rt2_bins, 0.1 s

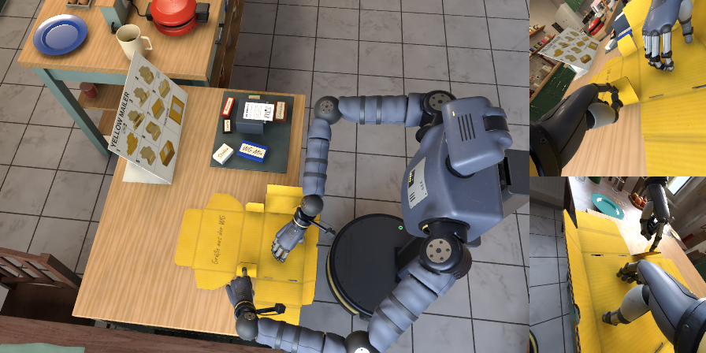R 463 157 877, -3 6 -100, 64 77 2, 78, tips 15 1 124, 21 94 125, 4 94 125, -12 95 122, -28 96 107. L 602 314 905, 6 -15 -99, -40 90 -16, 0, tips 33 -78 94, 29 -110 121, 5 -40 64, -10 -38 59, -22 -37 54. Base. Camera 472 551 2304, 8 -42 -90, -99 -13 -3

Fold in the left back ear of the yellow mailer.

0 128 128 128 128 127 128 44 128 128 128 128 128 128 128 128 128 128 128 128 128 128 128 129 121 122 128 128 124 255 128 128 128 128 128 128 128 128 128 128 128 128 128 128 128 128 128 128
